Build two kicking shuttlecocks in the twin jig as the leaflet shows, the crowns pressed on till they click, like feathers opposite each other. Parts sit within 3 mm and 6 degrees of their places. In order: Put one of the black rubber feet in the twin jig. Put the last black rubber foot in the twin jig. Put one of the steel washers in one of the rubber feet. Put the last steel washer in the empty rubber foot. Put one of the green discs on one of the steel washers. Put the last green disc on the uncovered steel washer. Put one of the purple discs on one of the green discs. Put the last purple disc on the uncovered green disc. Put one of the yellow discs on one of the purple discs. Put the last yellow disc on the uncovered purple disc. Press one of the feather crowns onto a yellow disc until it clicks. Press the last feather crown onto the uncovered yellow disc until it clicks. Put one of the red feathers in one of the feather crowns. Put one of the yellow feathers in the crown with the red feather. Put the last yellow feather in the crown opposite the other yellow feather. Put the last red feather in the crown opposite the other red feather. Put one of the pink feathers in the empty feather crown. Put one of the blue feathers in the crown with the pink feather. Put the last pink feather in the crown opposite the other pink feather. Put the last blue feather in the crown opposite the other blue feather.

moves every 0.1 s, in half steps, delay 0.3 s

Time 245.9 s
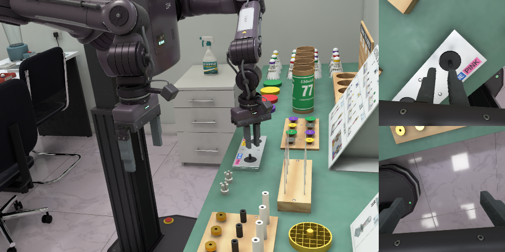C523 R466598450500600500460500409110e402512483 L536639537500600500406500466017e547541604

L570500563e521492554
L570502568e517494552
L573504571e514494551
L574506570
L575502564
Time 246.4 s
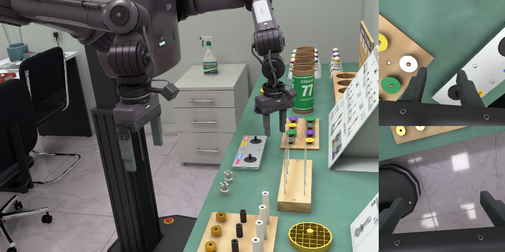C523 R466598450500600500460500409110e402513484 L557639554500600500406500466043e555538621

L577502566
L576502566
L577502563
L560508550e501504512
L532524531e499510496
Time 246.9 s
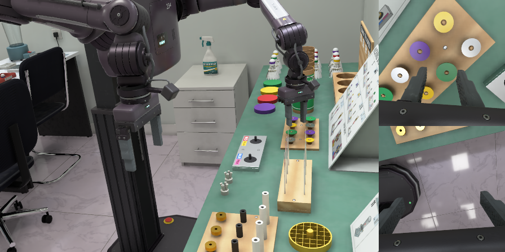C523 R466598451500600500460500409110e402512483 L578640572500600500406500466043e558537635

L510526515
L500518507
hold
hold
hold
